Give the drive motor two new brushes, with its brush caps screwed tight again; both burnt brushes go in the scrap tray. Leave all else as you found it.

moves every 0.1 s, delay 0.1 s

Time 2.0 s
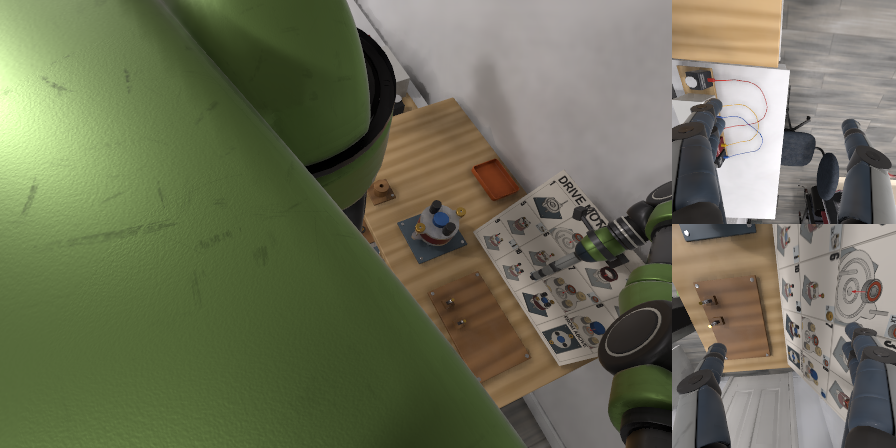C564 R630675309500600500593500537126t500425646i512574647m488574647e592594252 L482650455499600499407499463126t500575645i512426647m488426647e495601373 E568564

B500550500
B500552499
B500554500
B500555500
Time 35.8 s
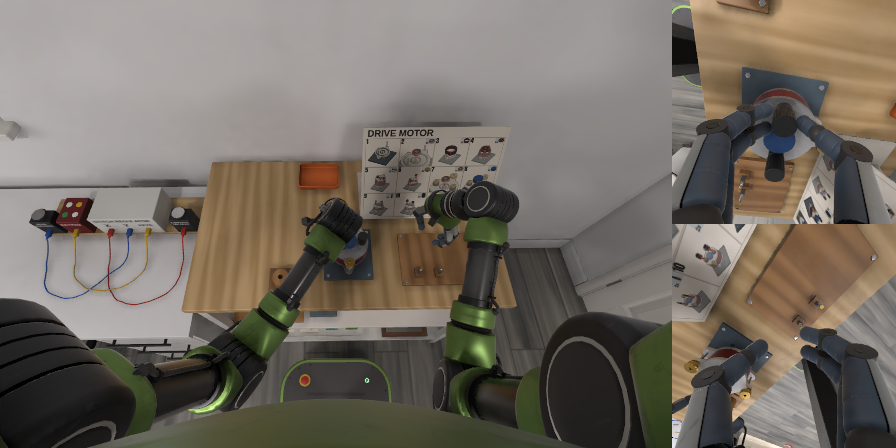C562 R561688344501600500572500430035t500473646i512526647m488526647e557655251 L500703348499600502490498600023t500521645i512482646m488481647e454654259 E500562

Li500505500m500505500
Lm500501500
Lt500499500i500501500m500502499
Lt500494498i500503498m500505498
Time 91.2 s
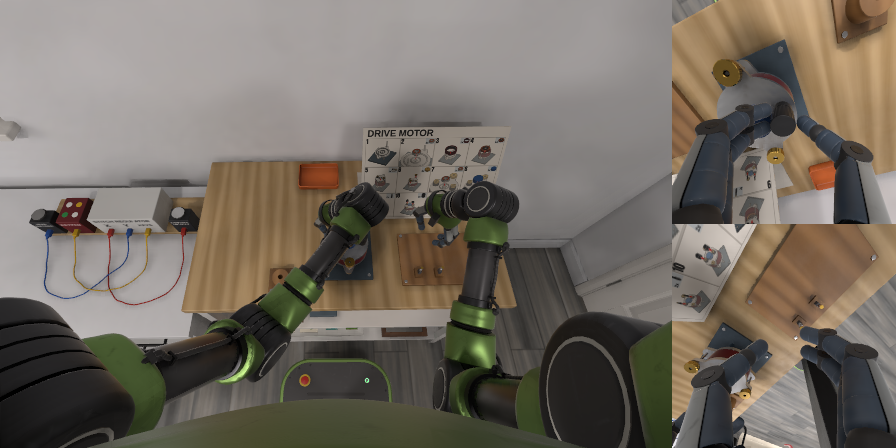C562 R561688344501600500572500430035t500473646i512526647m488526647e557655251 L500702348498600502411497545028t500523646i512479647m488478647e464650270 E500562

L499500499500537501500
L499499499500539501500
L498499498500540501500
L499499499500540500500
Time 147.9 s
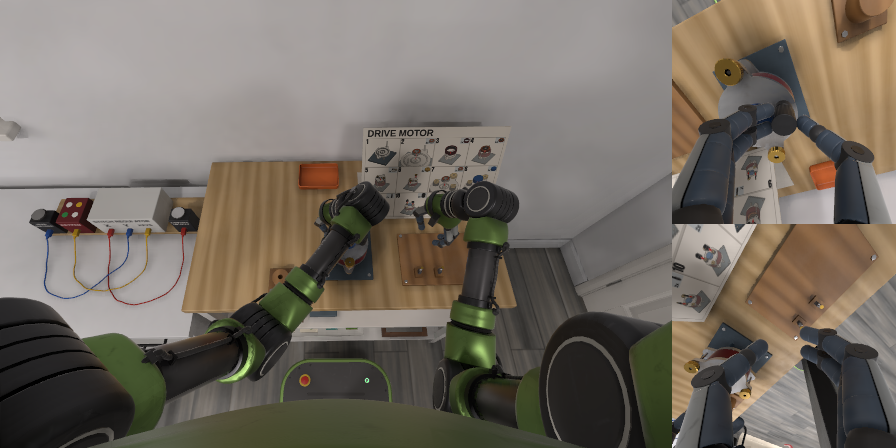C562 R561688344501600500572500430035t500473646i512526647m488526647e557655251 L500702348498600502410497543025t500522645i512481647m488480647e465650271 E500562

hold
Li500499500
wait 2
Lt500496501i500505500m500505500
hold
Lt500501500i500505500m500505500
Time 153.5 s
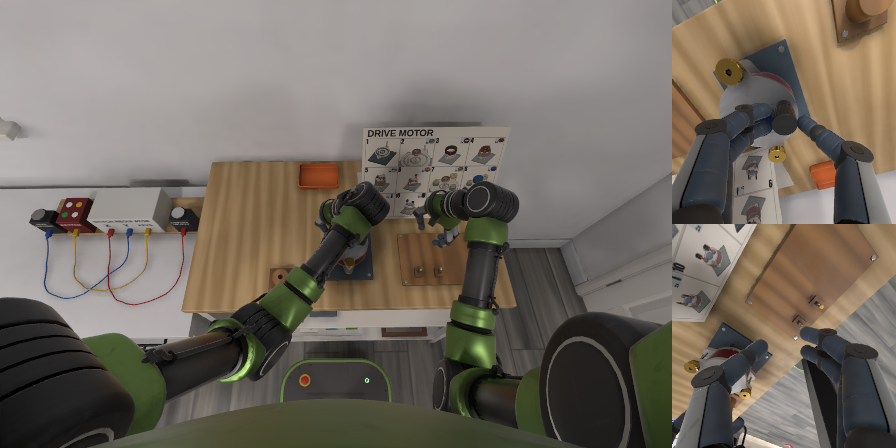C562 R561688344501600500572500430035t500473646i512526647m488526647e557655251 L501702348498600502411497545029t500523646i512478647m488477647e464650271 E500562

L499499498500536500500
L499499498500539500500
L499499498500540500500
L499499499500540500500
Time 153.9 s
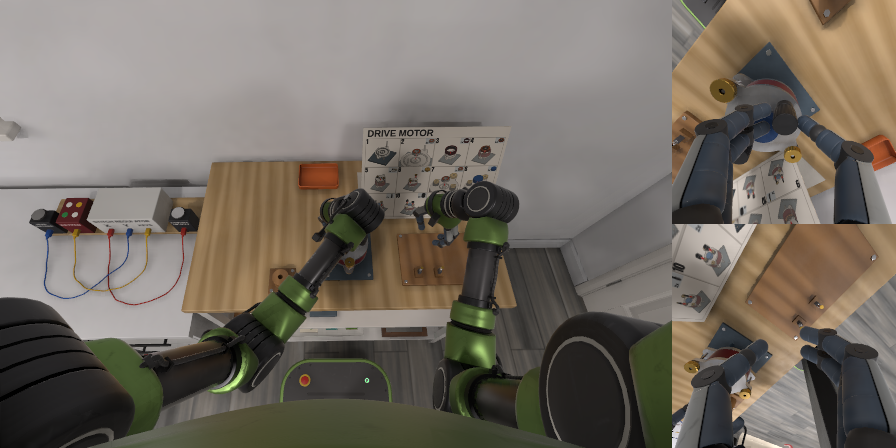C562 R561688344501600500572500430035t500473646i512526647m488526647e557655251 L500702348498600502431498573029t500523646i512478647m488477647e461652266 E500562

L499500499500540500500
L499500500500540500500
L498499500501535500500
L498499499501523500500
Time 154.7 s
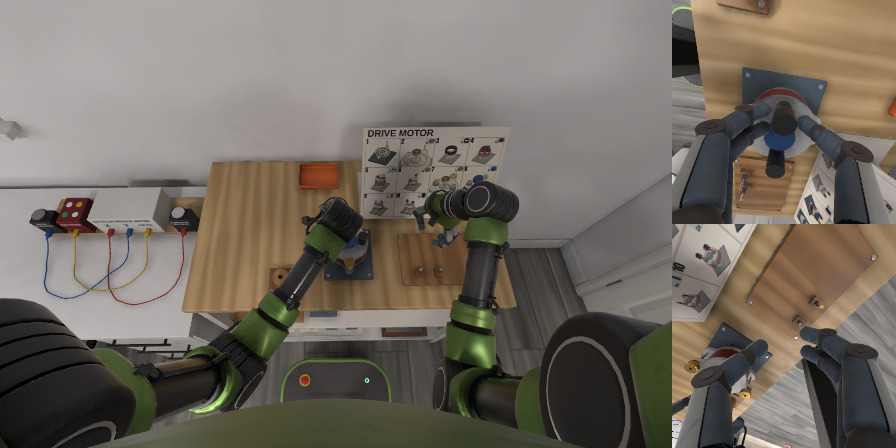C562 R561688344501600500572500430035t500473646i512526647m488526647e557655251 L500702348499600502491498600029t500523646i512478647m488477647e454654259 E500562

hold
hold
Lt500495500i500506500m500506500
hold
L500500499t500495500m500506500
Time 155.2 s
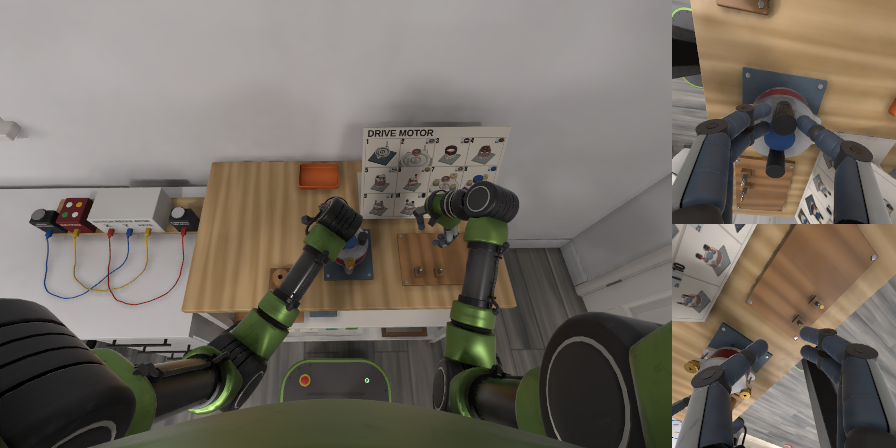C562 R561688344501600500572500430035t500473646i512526647m488526647e557655251 L500702348499600502492498600025t500522646i512480647m488479647e454654259 E500562

Lt500500499i500506500m500506500
Li500506500m500501500
Lt500496499i500503499m500503499
Lt500492498i500504498m500505498
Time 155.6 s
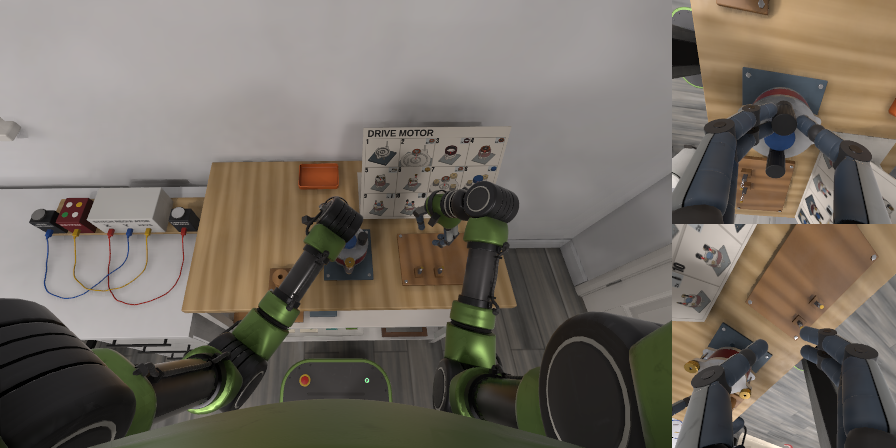C562 R561688344501600500572500430035t500473646i512526647m488526647e557655251 L500702348499600502492498600021t500522645i512485648m488483647e454654259 E500562

Lt500491498m500505498
Li500504498
hold
hold
Lt500492498i500505498m500505498
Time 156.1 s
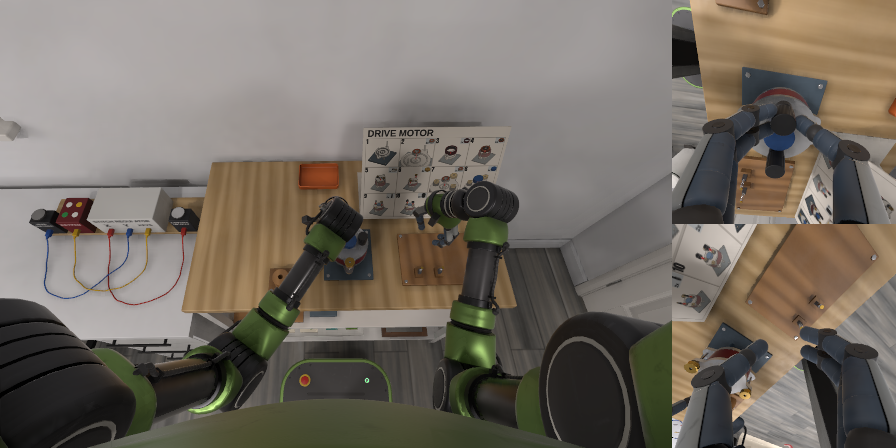C562 R561688344501600500572500430035t500473646i512526647m488526647e557655251 L500702348499600502492498600019t500520645i512484646m488484647e454654259 E500562

hold
hold
Lt500492497
Lm500506498
Lt500491497i500506498
hold
hold
Lt500490497m500507498
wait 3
L499499499
hold
hold
L499499499500497500500
L499499499501492500500
L500499499501486500500
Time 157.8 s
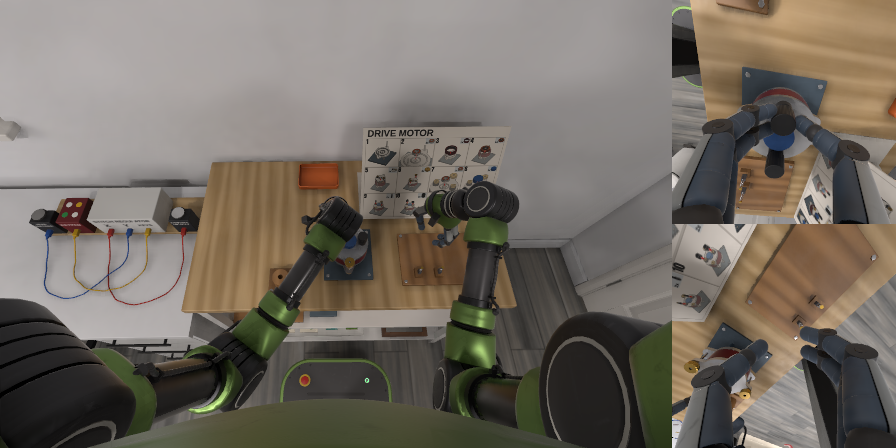C562 R561688344501600500572500430035t500473646i512526647m488526647e557655251 L500702348499600502490498599018t500519645i512484647m488484647e454654259 E500562

L500499499500482500500
L500499499500480500500
L499499499500480500500
L499499498501480500500
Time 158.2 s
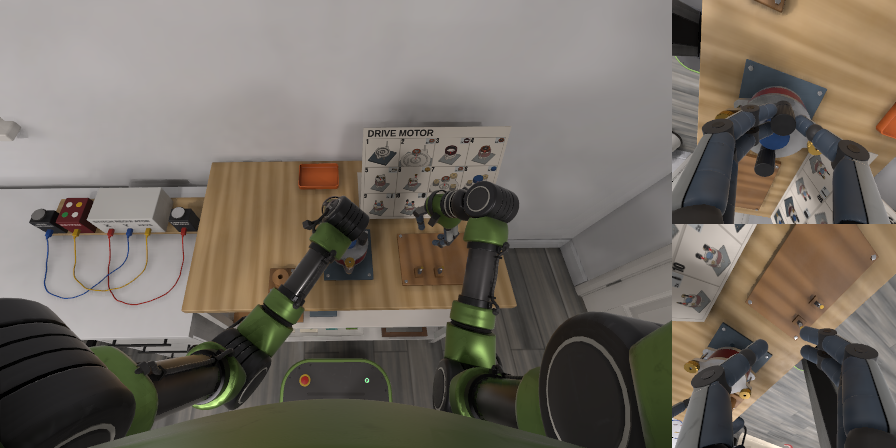C562 R561688344501600500572500430035t500473646i512526647m488526647e557655251 L500702348498600502468498595018t500519645i512484647m488484647e456654261 E500562

L499499498501480500500
L499499498500480500500
L500499499500480500500
L500499499500480500500
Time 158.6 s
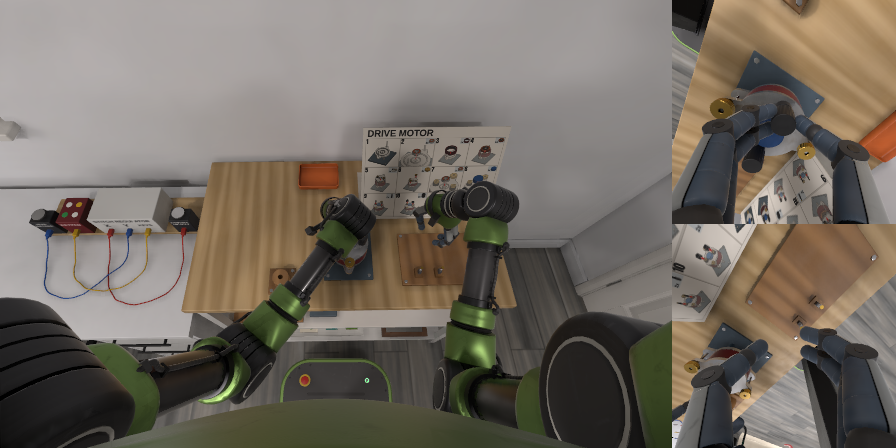C562 R561688344501600500572500430035t500473646i512526647m488526647e557655250 L500702348498600502449497586018t500519645i512484646m488484647e458653263 E500562

L500499499500480500500
L499499499500480500500
L499499499501480500500
L499499499501480500500
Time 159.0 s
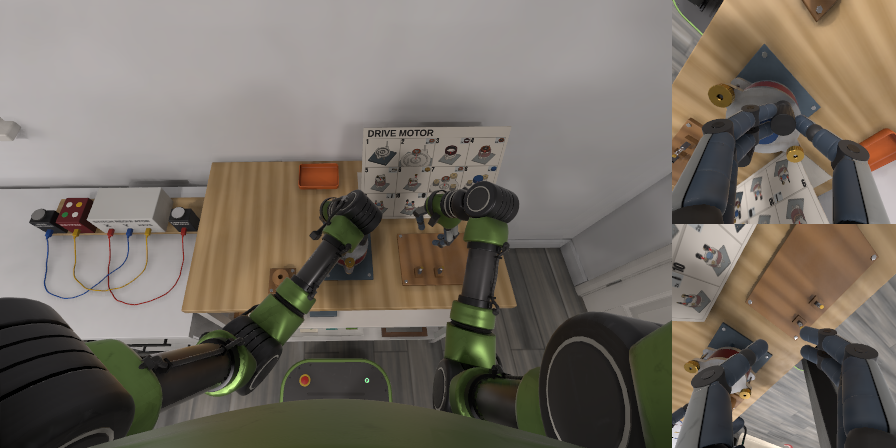C562 R561688344501600500572500430035t500473646i512526647m488526647e557655251 L500702348498600502429497570018t500519645i512484646m488484647e461652267 E500562

L500499499501480500500
L500499499500480500500
L499499499500480500500
L499499499500482500500
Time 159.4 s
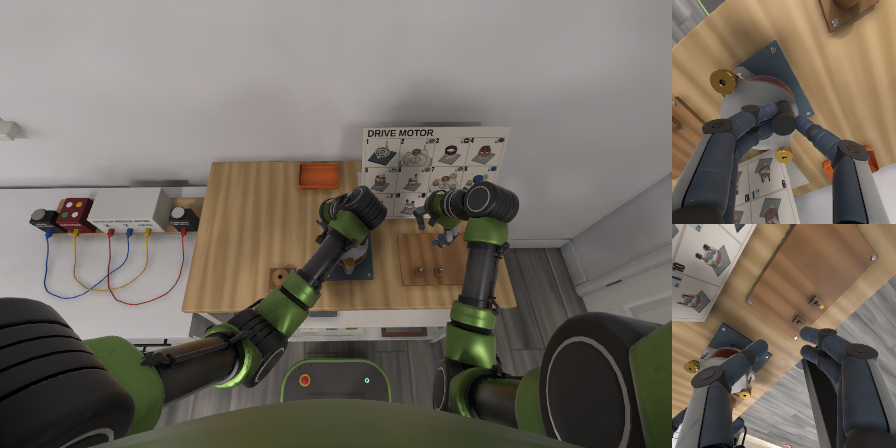C562 R561688344501600500572500430035t500473646i512526647m488526647e557655251 L500702348498600502415497552018t500519645i512484647m488484647e464651270 E500562

L499499499500488500500
hold
hold
hold
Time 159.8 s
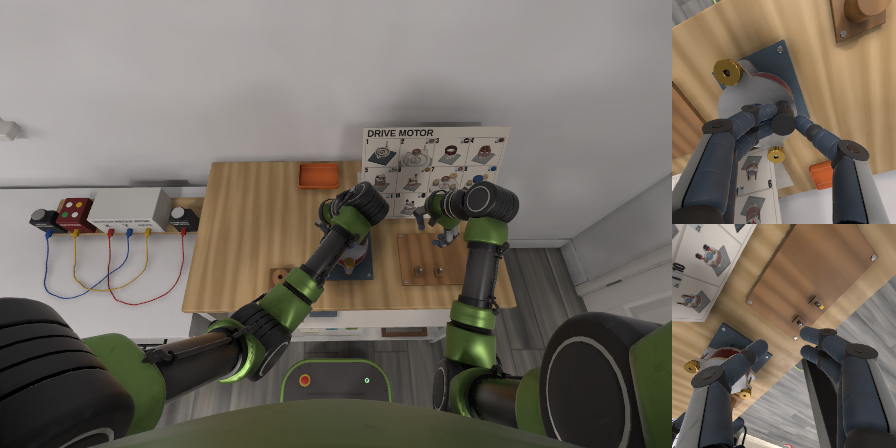C562 R561688344501600500572500430035t500473646i512526647m488526647e557655251 L500702348497600502410497543018t500519645i512484647m488484647e464650271 E500562

Lt500493497i500506498m500506497
Lt500497499i500502499m500503499
Lt500501500i500499500m500499500
Lt500502500i500498500m500498500
Lt500503500i500497500m500497500
Lt500504500i500496500m500496500
Lt500503500
Lt500501500i500497500m500497500
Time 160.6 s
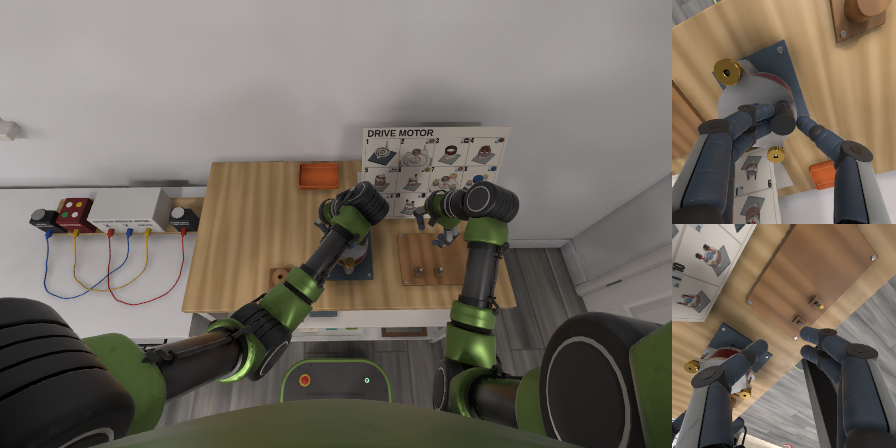C562 R561688344501600500572500430035t500473646i512526647m488526647e557655251 L500702348497600501410497543026t500523645i512480647m488480647e465650272 E500562

hold
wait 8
L499500499500505500500
L499500499500517500500
L499500498500529500500
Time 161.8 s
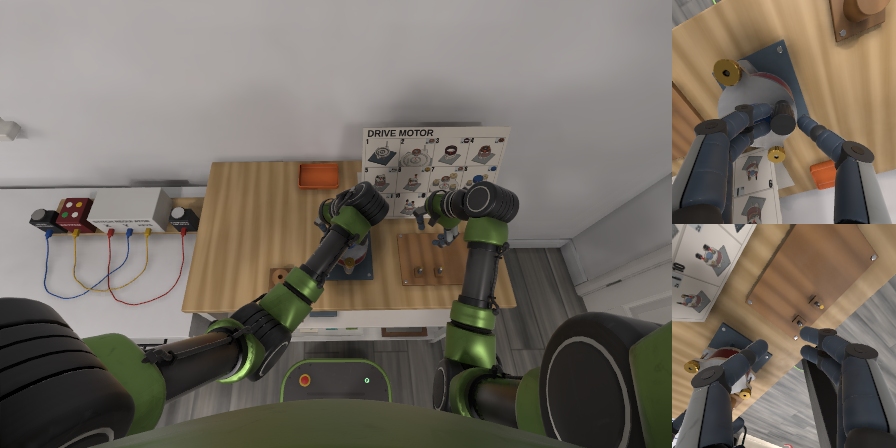C562 R561688344501600500572500430035t500473646i512526647m488526647e557655251 L500702348497600501412497548029t500524645i512478647m488477647e464650271 E500562

L499499498500536500500
L499499498500539500500
L499499498500540500500
L499499499500540500500
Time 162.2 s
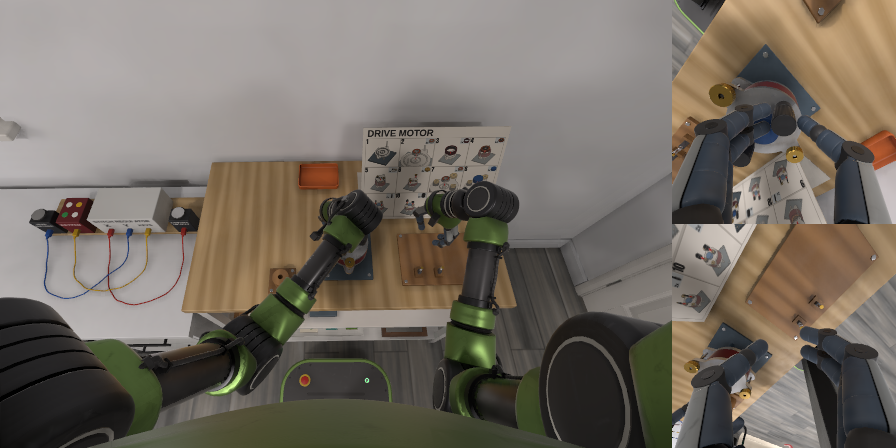C562 R561688344501600500572500430035t500473646i512526647m488526647e557655251 L500702348498600502436497577029t500524645i512478647m488477647e461652266 E500562

L500500499500540500500
L500500499500540500500
L499499499501535500500
L499499499501523500500
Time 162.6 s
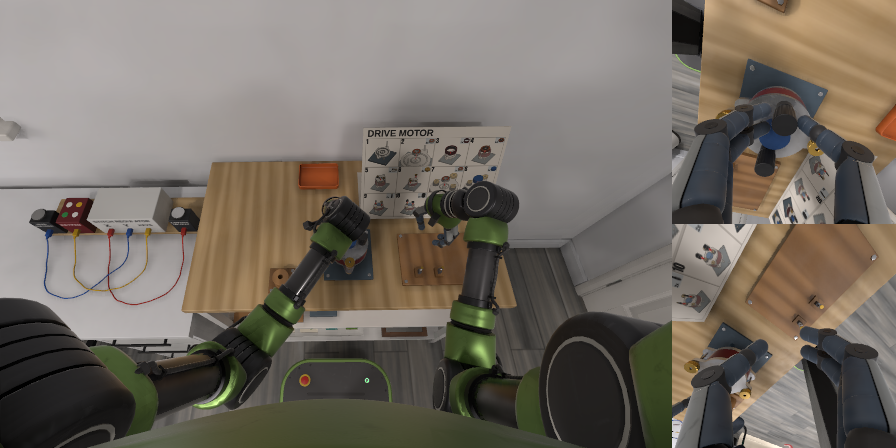C562 R561688344501600500572500430035t500473646i512526647m488526647e557655251 L500702348498600502477498597029t500524645i512478647m488477647e456654261 E500562

hold
L499499500500504500500
hold
hold
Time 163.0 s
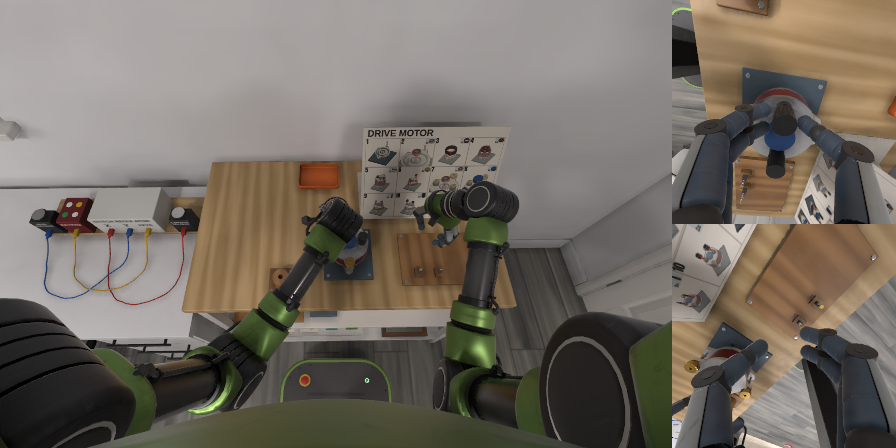C562 R561688344501600500572500430035t500473646i512526647m488526647e557655251 L500702348499600502492498600029t500524645i512478647m488477647e454654259 E500562

L499500499
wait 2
Lt500495500i500505500m500506500
hold
Lt500495500i500505500
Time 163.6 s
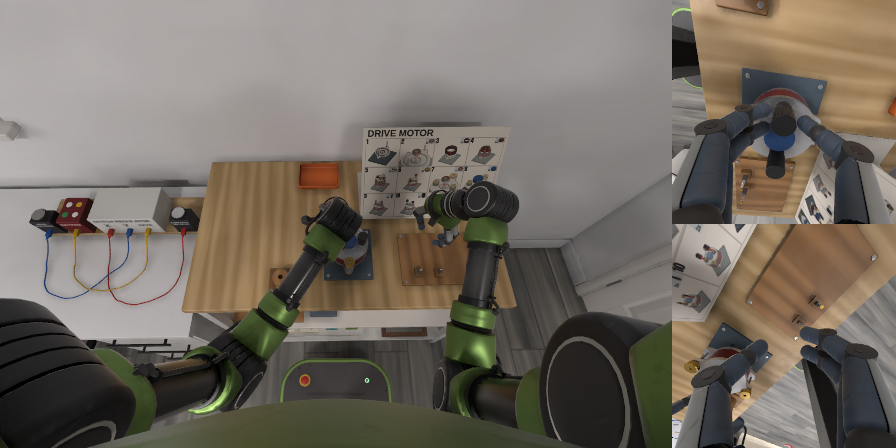C562 R561688344501600500572500430035t500473646i512526647m488526647e557655251 L500702348499600502492498600028t500523645i512478647m488478647e454654259 E500562

Lt500501500i500505500m500506500
Lt500501500i500505500m500501500
Li500505500m500501499
Lt500496499i500502499m500504498
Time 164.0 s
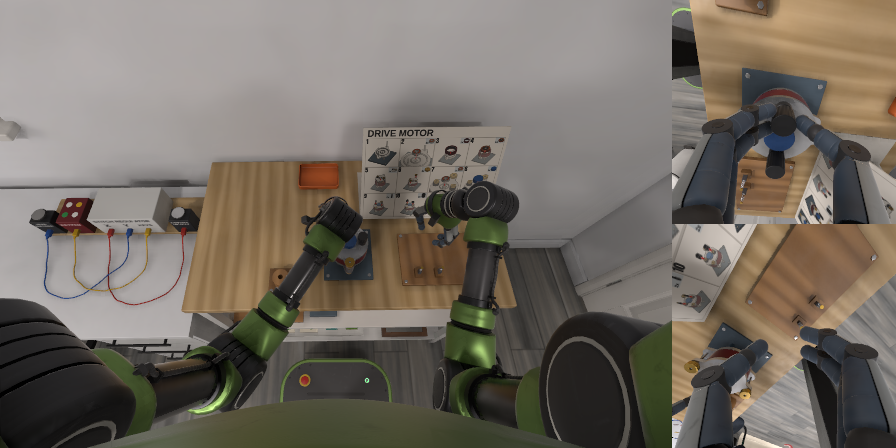C562 R561688344501600500572500430035t500473646i512526647m488526647e557655251 L500702348499600502492498600021t500522646i512484647m488483647e454654259 E500562

Lt500492498i500504498m500506498
Lm500506498
hold
hold
hold
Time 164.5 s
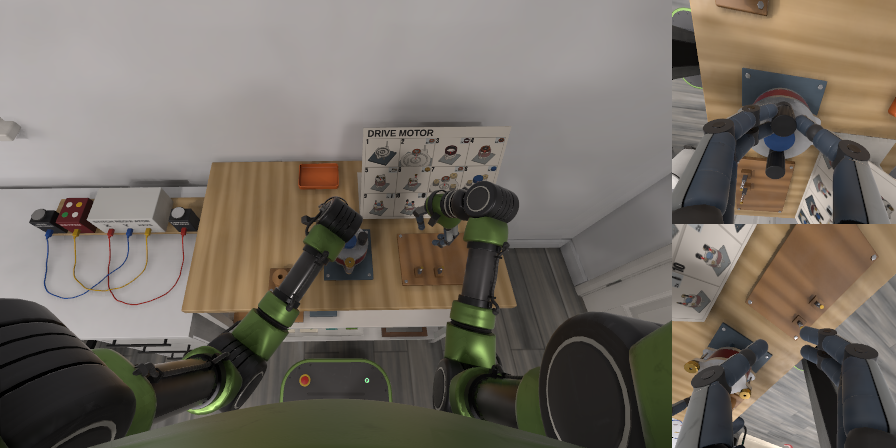C562 R561688344501600500572500430035t500473646i512526647m488526647e557655251 L500702348499600502492498600019t500520646i512485647m488483647e454654259 E500562

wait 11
L500499499500495500500
L500499498500483500500
L500499498501471500500
L499499498501464500500
L500499499501461500500
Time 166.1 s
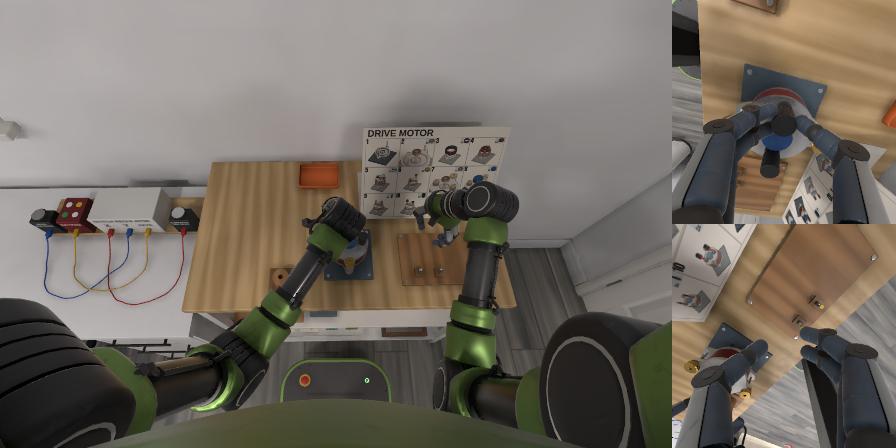C562 R561688344501600500572500430035t500473646i512526647m488526647e557655251 L500702348498600502472498596019t500520646i512485646m488483647e456654261 E500562

L500499499501460499500
L500499499501459500500
L500499499500460500500
L500499499500460500500
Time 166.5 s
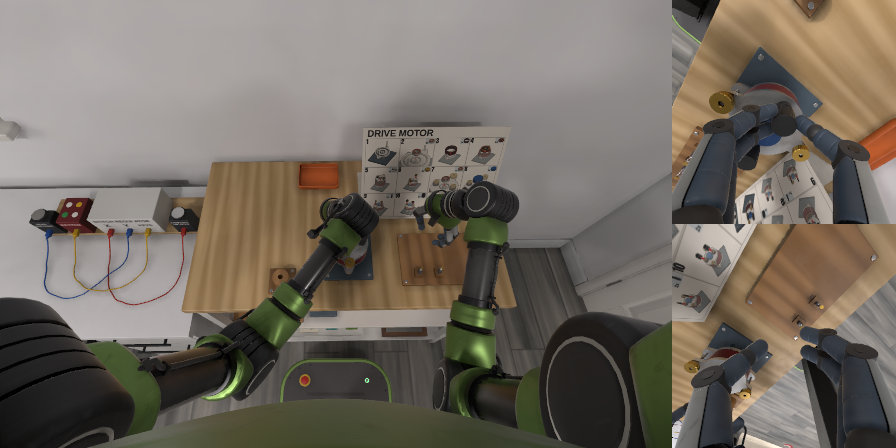C562 R561688344501600500572500430035t500473646i512526647m488526647e557655251 L500702348498600502437497577019t500520646i512485646m488483647e460652265 E500562

L499499499500465500500t500492497m500506498
L499499499500476500500t500493497
Lt500493498
Lt500494498
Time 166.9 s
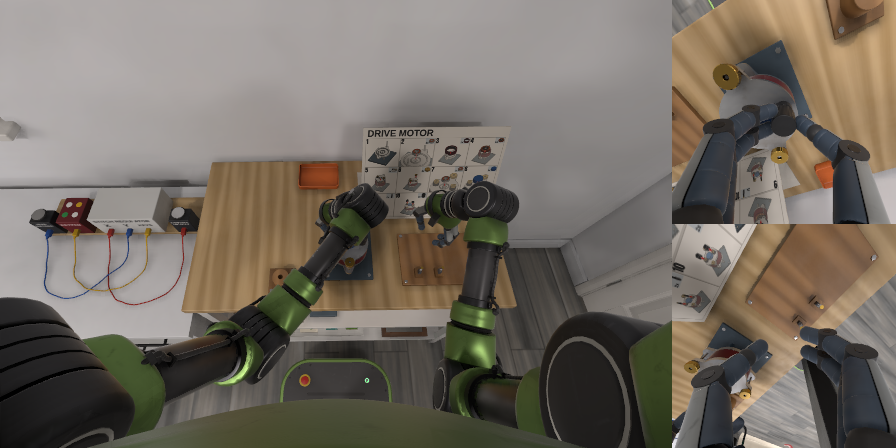C562 R561688344501600500572500430035t500473646i512526647m488526647e557655250 L500702348498600502410497544019t500520645i512485646m488483647e464650271 E500562

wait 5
L499498499
hold
L499497499
Lt500493498m500507498
L499499499t500492498i500505498m500508498
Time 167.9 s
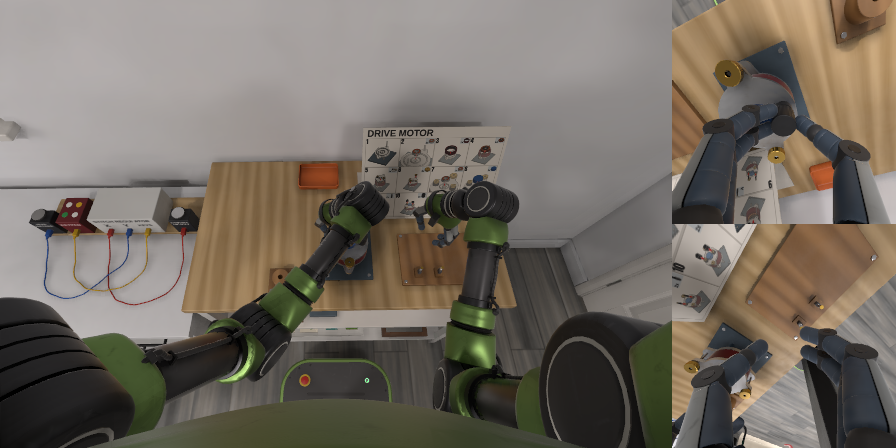C562 R561688344501600500572500430035t500473646i512526647m488526647e557655250 L500701348497600501410497543019t500520645i512485647m488483647e464650271 E500562

Lt500491497i500506497
Li500506498
hold
Lm500509497
hold
Lt500493498i500505498m500508497
hold
hold
Lm500506498
Lt500494498i500504499
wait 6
Lt500496499i500503499m500504499
Lt500499500i500501500m500501500
Lt500501500i500499500m500499500
Lt500502500i500497500m500498500
Lt500504500i500496500m500496500
hold
Lt500502500i500496500m500496500
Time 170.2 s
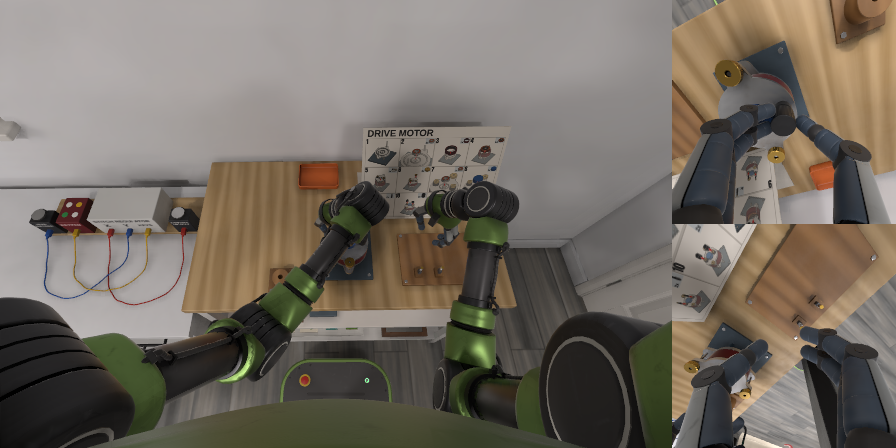C562 R561688344501600500572500430035t500473646i512526647m488526647e557655251 L500701348497600501410497543025t500523646i512481647m488480647e465650271 E500562

Lt500500499
Lt500499500m500499500
hold
Lm500500499
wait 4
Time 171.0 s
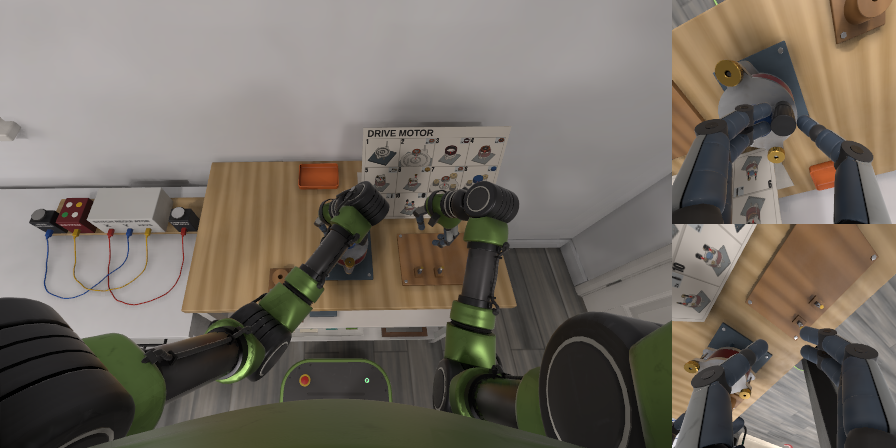C562 R561688344501600500572500430035t500473646i512526647m488526647e557655251 L500701348497600501410497543029t500523646i512478647m488477646e465650271 E500562

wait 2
L499500499500504500500
L500500499500515500500
L500500499500528500500
L500499499500536500500
L499499499500539500500
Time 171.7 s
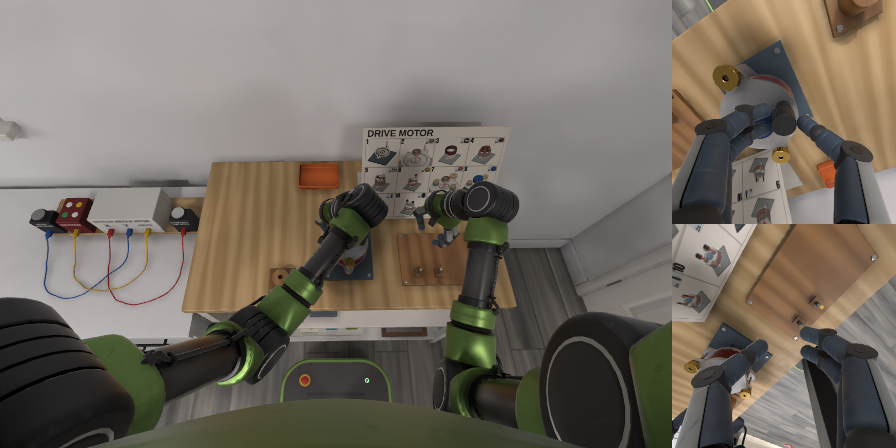C562 R561688344501600500572500430035t500473646i512526647m488526647e557655250 L500702348498600501416497555029t500523646i512478647m488477646e463651270 E500562

L499499499500540500500
L499500499500540500500
L499500499500540500500
L499499499500540500500
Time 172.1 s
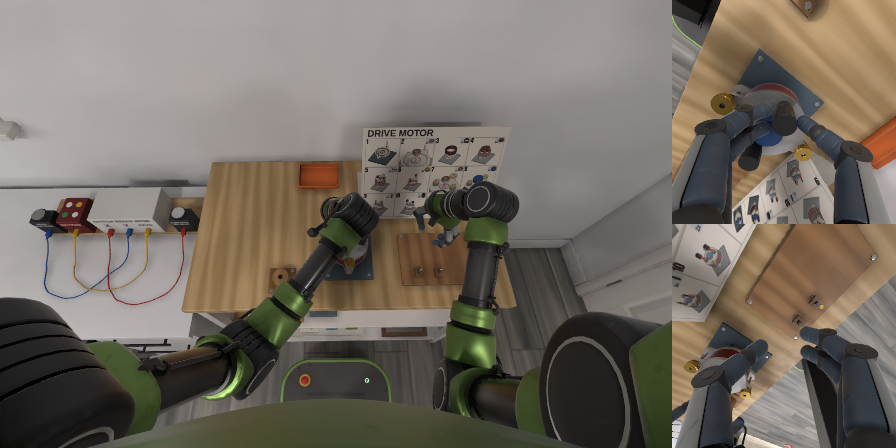C562 R561688344501600500572500430035t500473646i512526647m488526647e557655251 L500702348498600501449498586029t500523646i512478647m488477646e459653264 E500562

L499499499500536500500
L499499499501525500500
hold
hold
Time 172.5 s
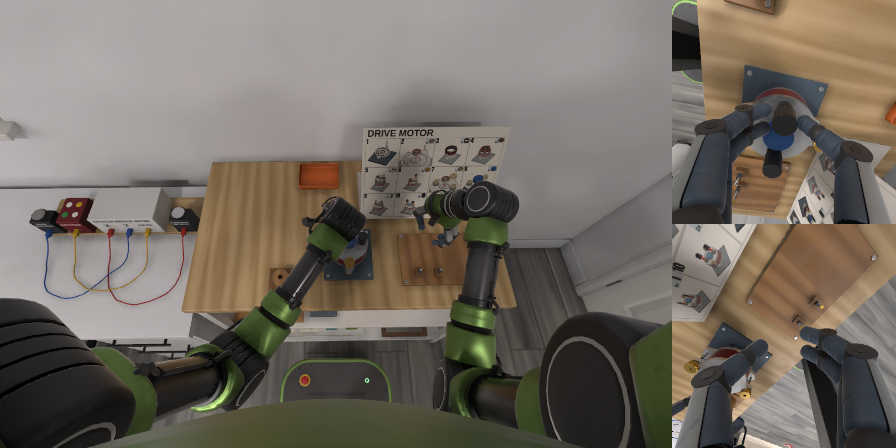C562 R561688344501600500572500430035t500473646i512526647m488526647e557655251 L500702348498600502488498599029t500523646i512478647m488477646e455654260 E500562

hold
hold
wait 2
Lt500494500i500505500m500504500
hold
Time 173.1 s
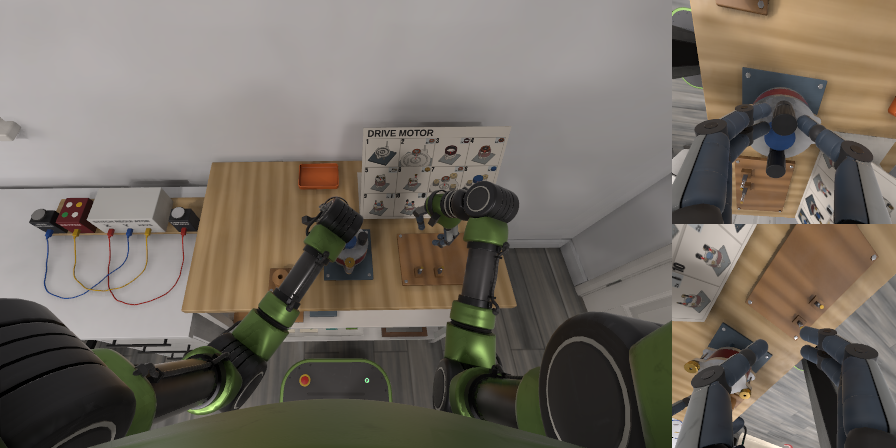C562 R561688344501600500572500430035t500473646i512526647m488526647e557655251 L500702348498600502492498600028t500523646i512478647m488477646e454654259 E500562

Lt500494500i500505500m500504500
Lt500500499i500505500m500504500
Li500505500m500504500
Li500501499m500504500
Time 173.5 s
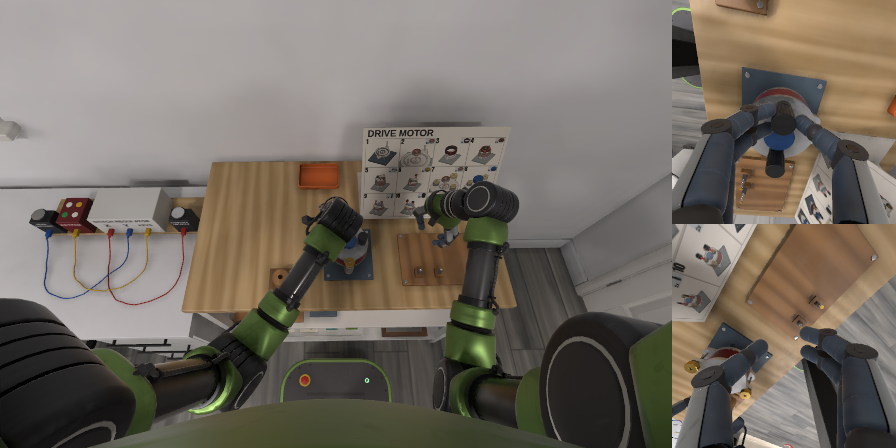C562 R561688344501600500572500430035t500473646i512526647m488526647e557655250 L500702348498600502492498600021t500521646i512483647m488482646e454654259 E500562

Li500500499m500504500
L499499500m500501500
Lt500496499i500504499m500501499
Lt500493498i500507499m500504499
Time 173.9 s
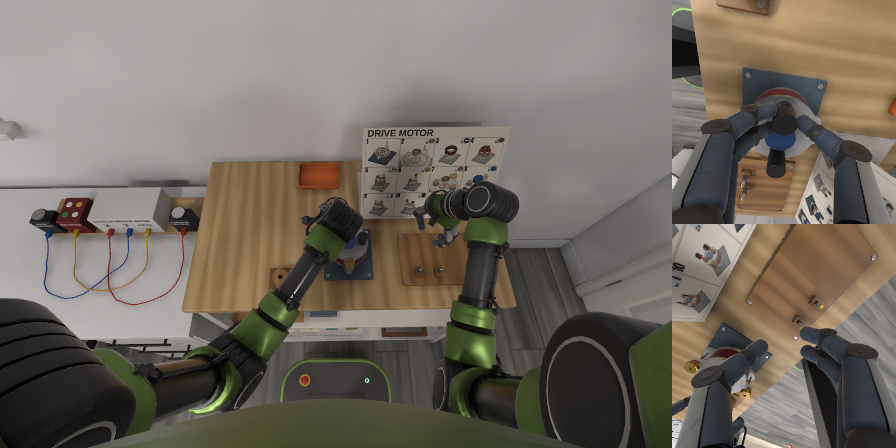C562 R561688344501600500572500430035t500473646i512526647m488526647e557655251 L500702348499600502492498600021t500522645i512483646m488484647e454654259 E500562

Lt500494499i500506499m500504499
Lt500494498
Li500506498m500504498
hold
hold
Lm500505499
Lt500494498
hold
Lm500505498
Li500507498
hold
Lt500493498
hold
Lm500506498
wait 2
L500499499500496500500
L500500499500485500500
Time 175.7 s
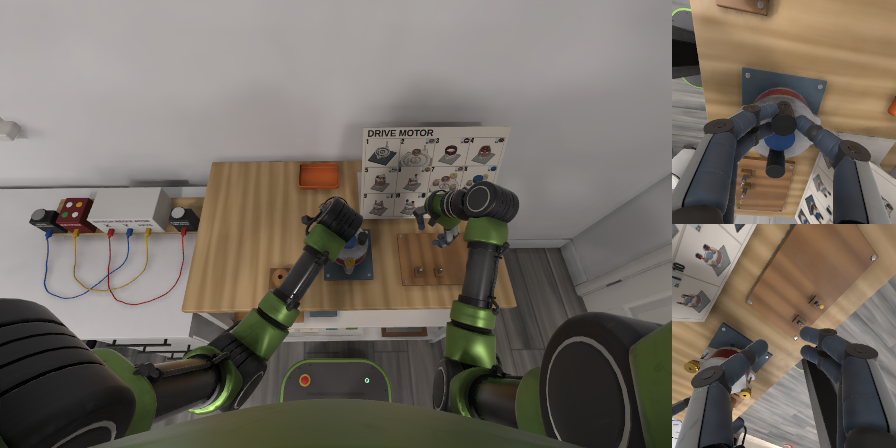C562 R561688344501600500572500430035t500473646i512526647m488526647e557655251 L500702348498600502492498600019t500520645i512485647m488484646e454654259 E500562

L500499499500473500500
L500499499501464500500
L500499499501461500500
L500499499501460500500
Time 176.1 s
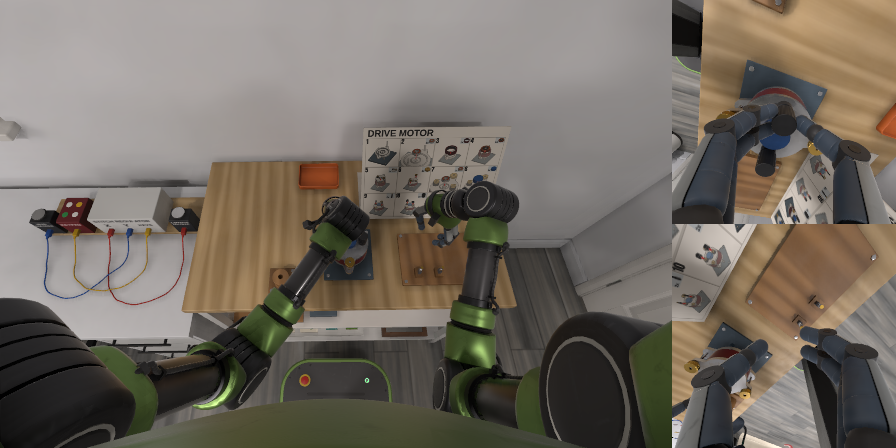C562 R561688344501600500572500430035t500473646i512526647m488526647e557655251 L500702348498600502468498595018t500520645i512485647m488484646e457654262 E500562

L500499499501459500500
L500499499500459500500
L500499499500459500500
L499499499500464500500
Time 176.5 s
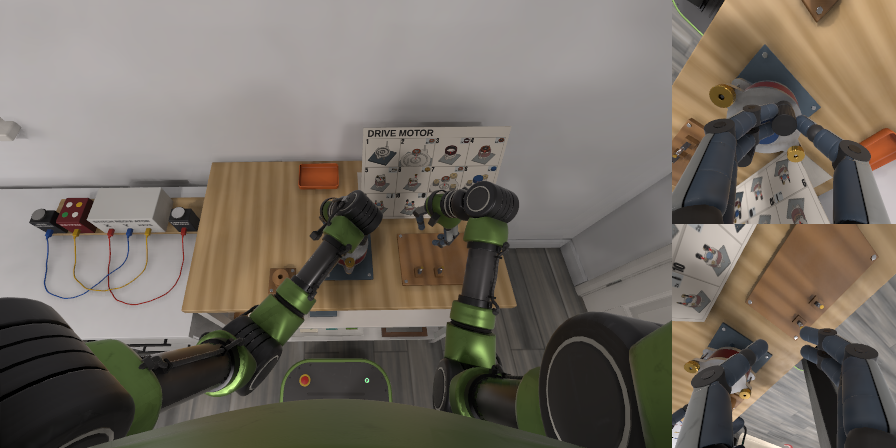C562 R561688344501600500572500430035t500473646i512526647m488526647e557655251 L500702348498600502425497566018t500520645i512485647m488484646e463651269 E500562

L499499499500475500500
hold
hold
hold
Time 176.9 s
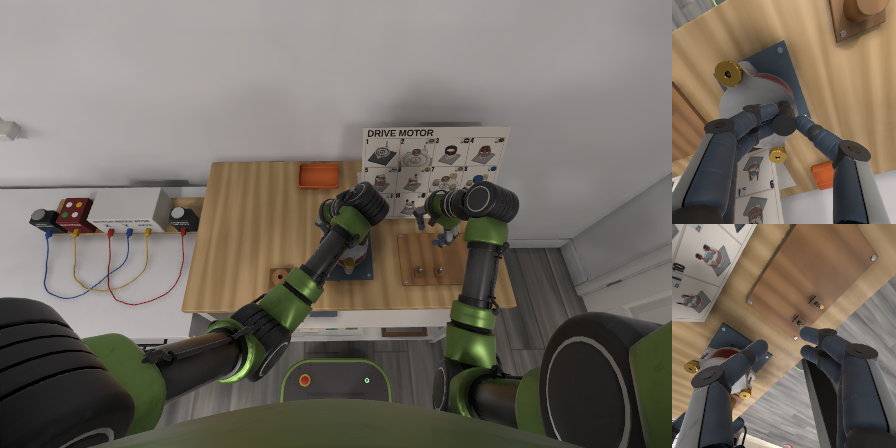C562 R561688344501600500572500430035t500473646i512526647m488526647e557655251 L500702348498600501410497543018t500520645i512485647m488484646e464650271 E500562

hold
hold
L499499499
hold
L499498499
hold
L499497499
hold
L499499499
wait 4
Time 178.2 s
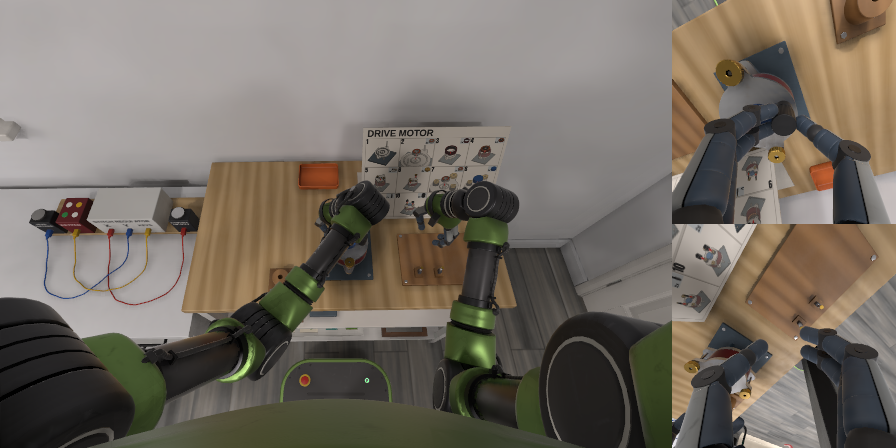C562 R561688344501600500572500430035t500473646i512526647m488526647e557655251 L500701348498600501410497543020t500521645i512484647m488483647e465650272 E500562

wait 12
L499499499t500495498i500505498m500504498
Lt500499500i500501500m500501500
Lt500501500i500499500m500499500
Lt500503500i500497500m500498500
Lt500504500i500496500m500496500
hold
Lt500501500
Lt500499500i500496500m500498500
hold
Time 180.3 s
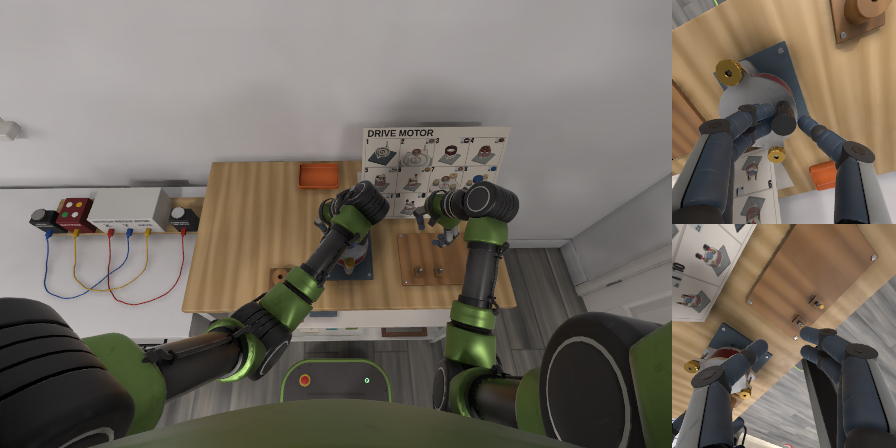C562 R561688344501600500572500430035t500473646i512526647m488526647e557655251 L500701348497600501410497543027t500524645i512480647m488479647e465650272 E500562

hold
Lm500499500
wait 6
L499500499500504500500
L500500499500515500500
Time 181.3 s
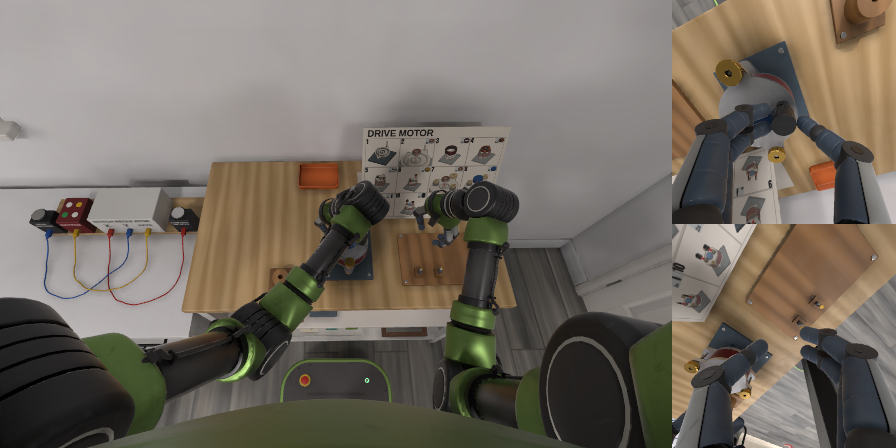C562 R561688344501600500572500430035t500473646i512526647m488526647e557655251 L500701348497600501410497544028t500523645i512477647m488478647e465650272 E500562

L500500499500528500500
L500499499500536500500
L499499498500539500500
L499499499500540500500
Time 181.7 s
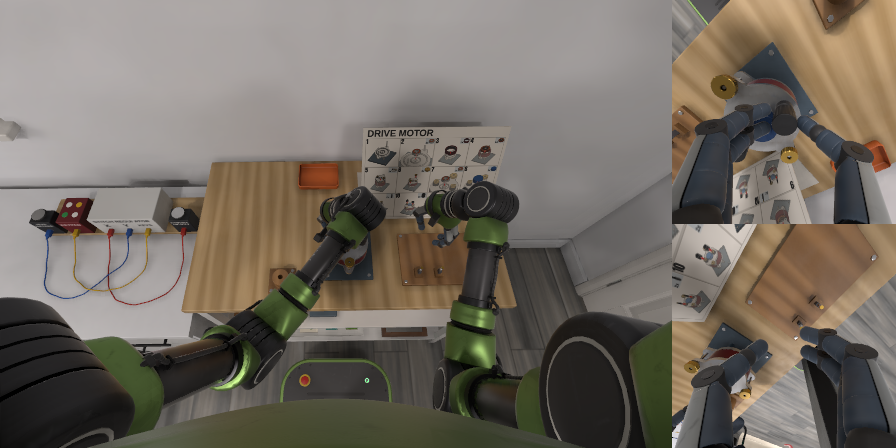C562 R561688344501600500572500430035t500473646i512526647m488526647e557655251 L500701348498600501431498572028t500523645i512477647m488478647e461652267 E500562

L498500499500540500500
L499500499500540500500
L499499499500540500500
L499499499500536500500
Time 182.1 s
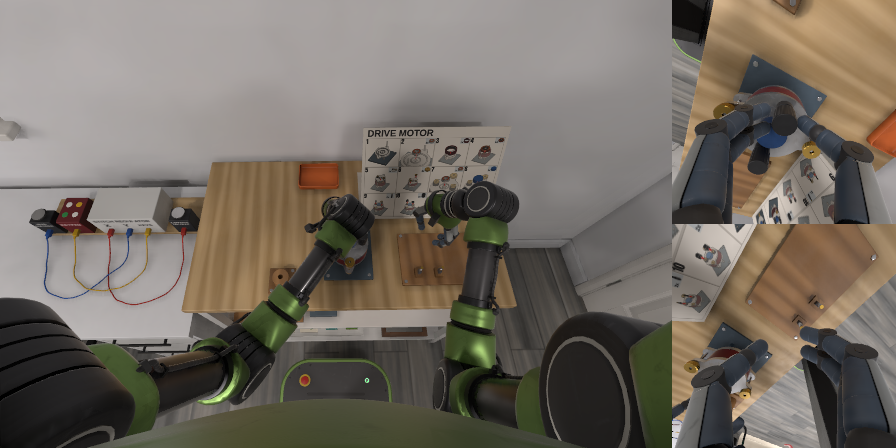C562 R561688344501600500572500430035t500473646i512526647m488526647e557655251 L500702348498600501471498596028t500523645i512477647m488478647e456654262 E500562

L499499500501525500500
hold
hold
hold
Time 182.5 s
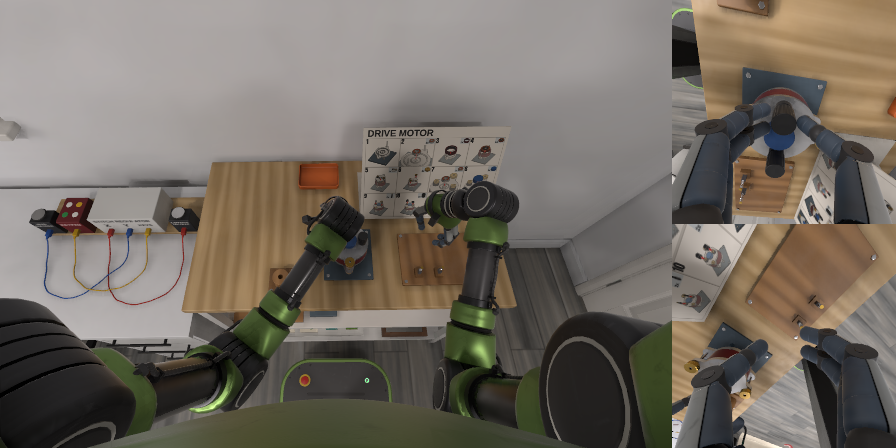C562 R561688344501600500572500430035t500473646i512526647m488526647e557655251 L500701348498600502492498600028t500523645i512477647m488478647e455654259 E500562

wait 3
Lt500495500i500506499m500505500
hold
Li500506500m500505500
Lt500501500i500505500m500505500
